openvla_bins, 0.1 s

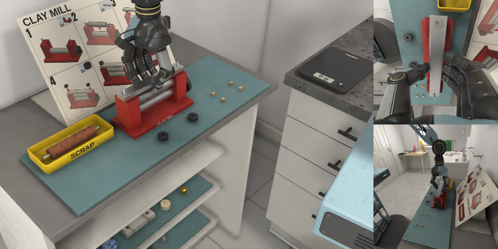R -91 -121 1104, -1 77 63, -71 -45 54, 24, tips 0 -24 175, 30 23 178, 0 23 178, -30 23 178. Camera 736, 1 -77 -63

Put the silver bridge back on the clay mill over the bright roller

128 128 128 128 128 128 16 128 128 128 128 128 128 128 128 128 128 128 128
